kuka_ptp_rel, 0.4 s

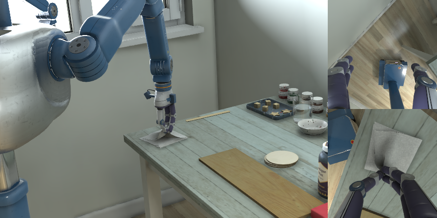R joints 125 13 103 -19 -21 20, 513 -286 58, 0 0 -100, 97 -23 0, 0, tips 0 -6 147, 12 6 148, -12 6 148. L joints 128 0 66 0 -60 90, 660 225 229, 0 0 -100, 0 -100 0, 126, tips 0 75 145, 12 -74 147, -12 -74 147. Torso joints 728. Camera -1117 -874 759, 88 32 -34, 31 -95 -8

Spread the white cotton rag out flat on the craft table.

R: PTP_REL {A1 3.28, A2 1.75, A3 1.61, A4 -2.79, A5 -1.85, A6 1.37}
L: PTP_REL {A1 0.04, A2 -0.04, A3 0.05, A4 0.01, A5 0.02, A6 0.03}
